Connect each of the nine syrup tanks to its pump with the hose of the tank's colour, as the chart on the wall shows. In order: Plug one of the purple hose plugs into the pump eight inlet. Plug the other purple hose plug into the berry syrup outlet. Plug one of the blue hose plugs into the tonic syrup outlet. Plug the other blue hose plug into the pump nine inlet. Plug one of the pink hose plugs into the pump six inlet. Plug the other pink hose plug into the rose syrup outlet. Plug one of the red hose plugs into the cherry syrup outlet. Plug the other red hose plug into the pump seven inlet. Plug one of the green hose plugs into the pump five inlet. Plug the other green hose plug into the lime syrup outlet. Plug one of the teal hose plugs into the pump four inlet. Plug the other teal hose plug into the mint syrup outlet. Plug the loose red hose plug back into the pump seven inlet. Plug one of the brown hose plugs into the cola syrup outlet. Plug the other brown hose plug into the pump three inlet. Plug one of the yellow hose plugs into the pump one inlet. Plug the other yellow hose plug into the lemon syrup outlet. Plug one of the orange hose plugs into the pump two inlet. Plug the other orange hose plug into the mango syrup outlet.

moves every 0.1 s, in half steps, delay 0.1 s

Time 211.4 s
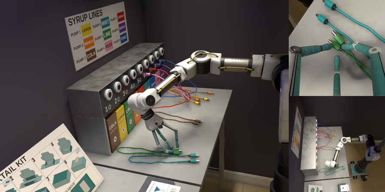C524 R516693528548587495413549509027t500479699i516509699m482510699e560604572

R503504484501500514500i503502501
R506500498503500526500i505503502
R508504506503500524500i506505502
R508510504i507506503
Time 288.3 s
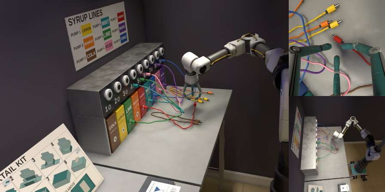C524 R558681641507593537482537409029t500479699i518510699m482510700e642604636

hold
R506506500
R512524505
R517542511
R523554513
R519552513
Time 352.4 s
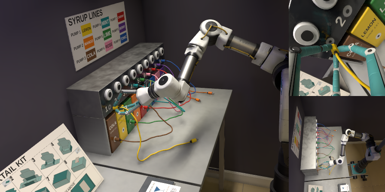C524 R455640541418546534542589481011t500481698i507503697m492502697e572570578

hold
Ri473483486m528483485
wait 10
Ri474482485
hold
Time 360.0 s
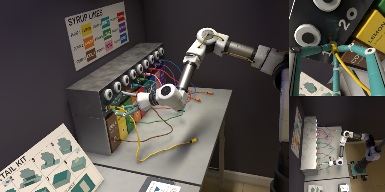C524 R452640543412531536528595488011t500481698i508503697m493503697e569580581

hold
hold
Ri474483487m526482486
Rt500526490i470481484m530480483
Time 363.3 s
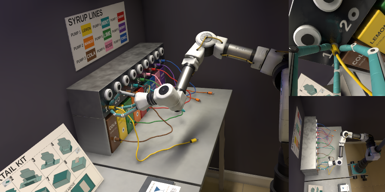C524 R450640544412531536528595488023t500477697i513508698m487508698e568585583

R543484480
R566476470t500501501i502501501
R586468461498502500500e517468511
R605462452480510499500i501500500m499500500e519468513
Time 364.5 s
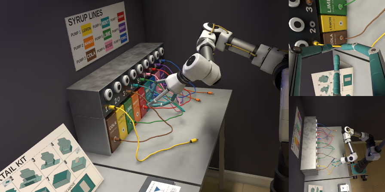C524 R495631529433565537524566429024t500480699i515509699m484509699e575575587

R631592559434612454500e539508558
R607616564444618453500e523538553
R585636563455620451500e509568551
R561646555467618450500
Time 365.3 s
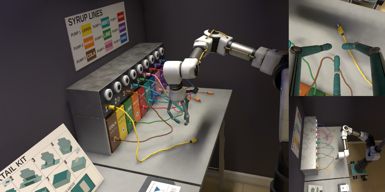C524 R531666544513597520440524424029t500479700i518511700m482511699e578587599

R506558508517580489500e483524489
R504532502516556499500
hold
hold
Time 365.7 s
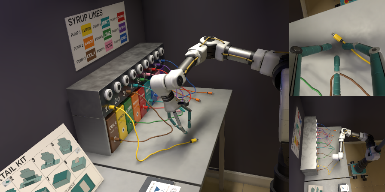C524 R534679546536593512414537465029t500479700i518511700m482511699e575593597

hold
hold
hold
R512518495500498500500
R525538491500496500500
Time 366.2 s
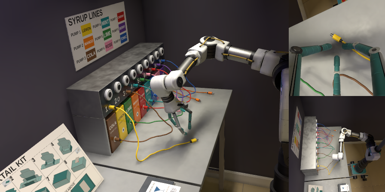C524 R534680546535593511412537471029t500479700i518511700m482511699e575593597

R535556488502494500500
R537560486502492500500
R529556488
R517548491
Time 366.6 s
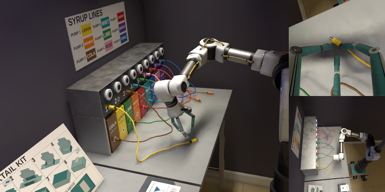C524 R538687545535593513413538469029t500479700i518511700m482511699e575596598

R506540494
R504532498e498514500
R506520498
R510510501
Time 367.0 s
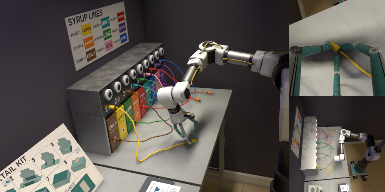C524 R540694544535593514413538467029t500479700i518511700m482511699e575600598

R516510503
R516510503t500503500i497498500m502499500
R512510503503500490500t500501500i495497500m504498500
R508512500507500480500m504498500
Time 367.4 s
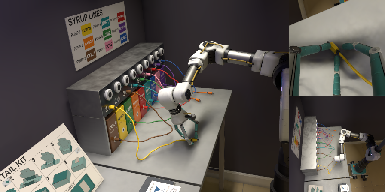C524 R541695545535592514414538467029t500477700i517510700m482510699e575600599

Ri495497499m504498500
R502508498505500488500i495497500m504498500
hold
Ri501501500m503499500
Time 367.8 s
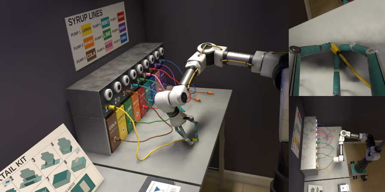C524 R542696545543589517417546469020t500478699i511506699m487506699e572601595

R506498500t500505499i496498498m504498499
R506490498t500511497i488494495m511494496
R504476498t500517494i480489491m518490492
R502462498t500516495i479488491m519488491
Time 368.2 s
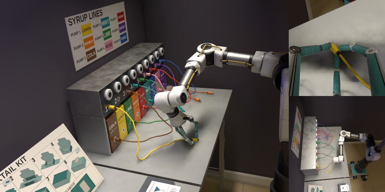C524 R542695545544588517417547469018t500479699i510506699m489506699e572601595

R500450498t500513496m519489491
R502444498t500511497m520490491
R502456498i482489492
R502472496i482490492
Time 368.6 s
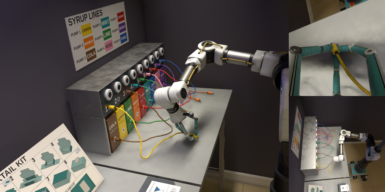C524 R542689546543589517417547469012t500483697i508504698m490505698e573598596

hold
hold
hold
hold
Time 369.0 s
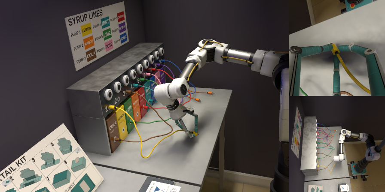C524 R542686545543588517417547469012t500482698i508504698m490505698e573597596

R498476496492484496500t500514496i478488490m523489490
R496454494484466493500t500521493i470484484m531485484
R493428490478448495500i469483483m532484483e504474498
R489410483476436501500t500521492e508446494
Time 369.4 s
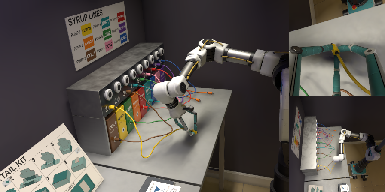C524 R542682545544588517422547459011t500483697i508504698m491505698e573596596

R483392479479424511500i469483483e517414491
R473378473485416523500e523406491
R450374467492408532500t500520493e519414485
R426382466500402536500e511432479
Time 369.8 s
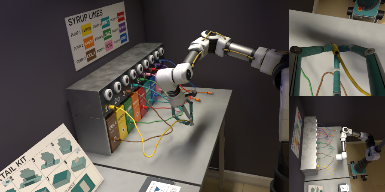C524 R539669543533592521439538431011t500484697i508505698m491505698e575586595

R393418474508398538500e499464478
R371462487516396539500e493490484
R359510506524394539500
R360544524534394538500
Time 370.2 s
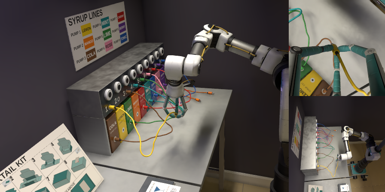C524 R520655540496595532481531407011t500484697i508505698m491505698e576578591

R366568539542396538500e496560528
R371584549550400539500e498572532
R377594555556406537500
R381600560562412537500
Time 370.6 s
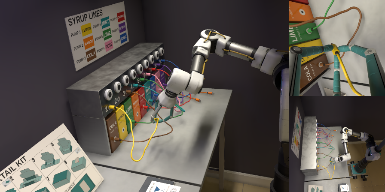C524 R496664546458582539522551417011t500484697i508505698m491505698e575584593

R391598560566418536500i468483483m532484483
R401594559570426534500e499590522
R417584554570434532500e506618530
R433574544568444530500e514634533
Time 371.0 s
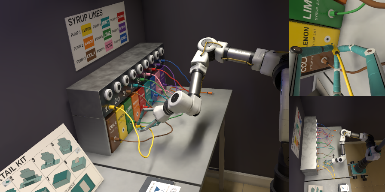C524 R476677556428558539538580453011t500484697i508505698m491506698e574595596

R452556535553460523500e518620531
R469538524535474516500e517588521
hold
R494510506
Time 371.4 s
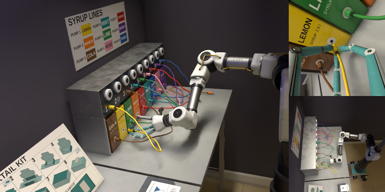C524 R467684561415538535535592484011t500484697i508505698m491506698e575613600

hold
hold
R500500498500500502500
R500498498t500519494i467484483m533484483
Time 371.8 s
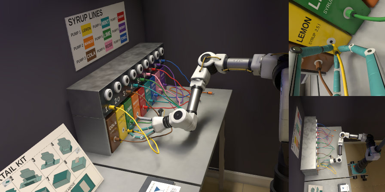C524 R466685562414536535534593487011t500484697i508505698m491506698e576616601

hold
hold
hold
hold
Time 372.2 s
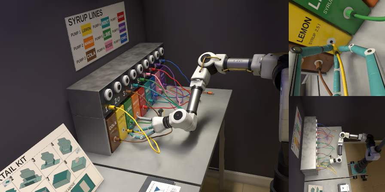C524 R466685562413536535533593487011t500484697i508505698m491506698e576616601

hold
R496498500500502500500e502506502
R488496501500504500500e502518500
R486496503e502524500
R486496503e504524502
R488496503e504518502
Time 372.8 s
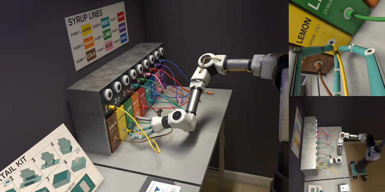C524 R465685562414536536533593486011t500484697i508505698m491506698e576618601

R490498503
R490498503
R490498503
R490498503
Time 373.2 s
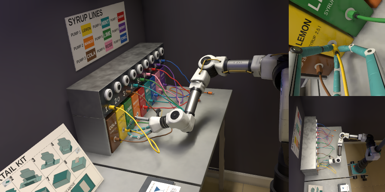C524 R463685563414536536533593486011t500484697i508505698m491506698e576620601

R488496505
hold
hold
Rt500517494i467483482m533483482
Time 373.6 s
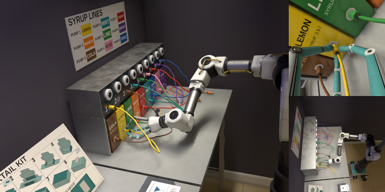C524 R462685564414536536533593486011t500484697i507505698m491506698e576620600

hold
hold
R492496504t500522492i462481478m538480478
R488496507t500527490i457478473m543478473
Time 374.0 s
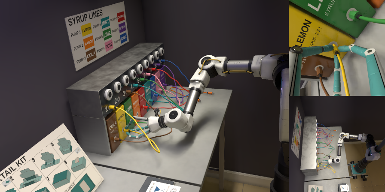C524 R461685564414536536533593486011t500484697i507505698m492506698e576620600

R483496511t500528489i456477472m544477472
R479498513
R477498515i456476472m544476472
R477498515
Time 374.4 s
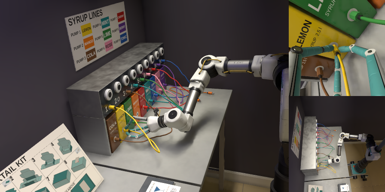C524 R460684564414536536533593486010t500486696i507507698m492507697e576620600

R479498515t500529487i460473474m540473475
hold
R494500506
R500500500
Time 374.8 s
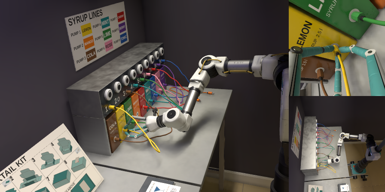C524 R459684565414536536533593486010t500487695i506508698m493508697e576620600

R504500496
R506500494
R506498492
R506498494
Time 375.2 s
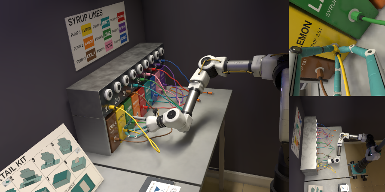C524 R459684565414536536533593486010t500486696i506506698m493507698e576620600

Ri460475474m540475475
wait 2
R502498496
R500498498t500523491i468481482m531481483
Rt500508498i489493496m511493496
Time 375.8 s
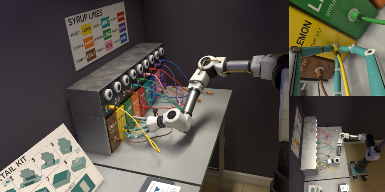C524 R459685565414536536533593486010t500485696i506506698m493507698e576620600

R498498498t500499500i501500500m499500500
Rt500499500i501500500
Rt500499500i501501500m499501500
Rt500499500i501501500m499501500
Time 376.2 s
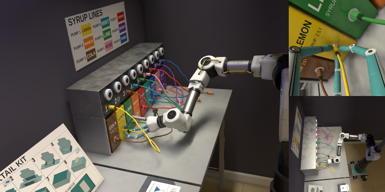C524 R459685565414536536533593486014t500483696i508507698m491508698e576620600

R500496498t500495501i505503500m494503500
Rt500490502i511505501m490504501
Rt500490503i510504501m491503501
Rt500496502
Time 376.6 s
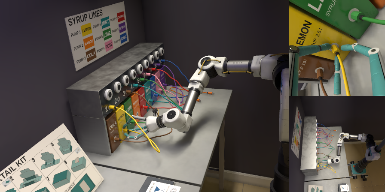C524 R459685565414536536533593486030t500476698i516511699m483511699e576620600

R504496496t500497501i503500500m497500500
R517486487t500496501
R537474476t500496501i501500500m499500500
R560458461t500499501e507476512
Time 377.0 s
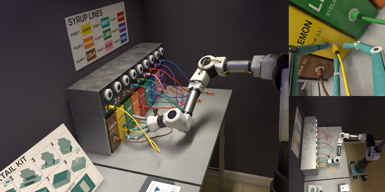C524 R460684564414536536533593486038t500472699i521512699m479512699e576620600

R579446450t500503500
R593430443t500504500
R607418442498502500500i498499500m502499500
R623396447490506503500i499500500m500501500e524458529
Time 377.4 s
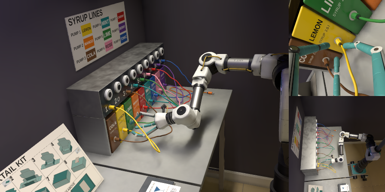C524 R472676557414536536533593486036t500474700i521512699m479512699e578616602

R629382455480510505500t500510497i488493496m511494497e532458536
R603372476460518504500t500503500i499499501m501499501e540458540
R570370502444524499500t500507498i491495498m508495498e553458551
R546368545430530494500t500498502i505503502m496502502e577454564
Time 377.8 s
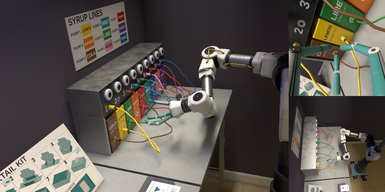C524 R490659552415539535530591472024t500480699i515509699m484509699e582610607

R542370582422536492500t500499501
R563374626418542490500
R592386655417546485500t500499500
R627408675417552483500e707470599
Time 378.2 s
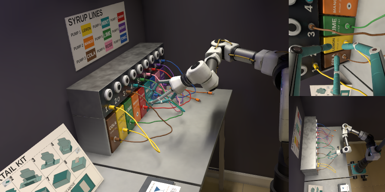C524 R497641565424557531525570433029t500480700i518510699m482510700e595603618

R656432681417558481500e728480586
R683462670419564478500e733490563
R702488655423568476500e734504543
R709514634425574472500
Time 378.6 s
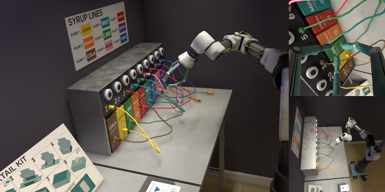C524 R521632593439576523505532405029t500479700i518511699m482510700e627599633

R706530619430578468500
R678534622434582464500
R647532638440586461500
R618532655446588457500
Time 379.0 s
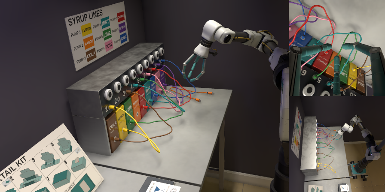C524 R552637613460591512467498405029t500479700i518511699m482510700e659602636

R603536666450590453500
R595542669459592452500
R591550669465594450500
R583562669473592448500
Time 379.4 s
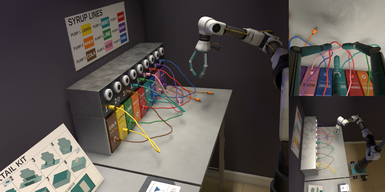C524 R570644638486599499426488434029t500479700i518511699m482510700e666604635

R577576668479592449500
R567590668487590447500
R559600661493586446500e397504506
R544602643499578448500e378506501
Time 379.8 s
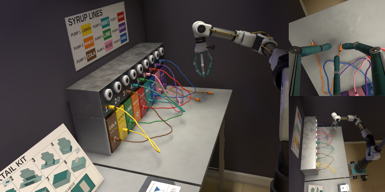C524 R581653661506599488404503471029t500479700i518511699m482510700e659606636

R531598624505570450500e358508494
R521592601510566456500e350518488
R511586585516566463500
R507572564522568471500
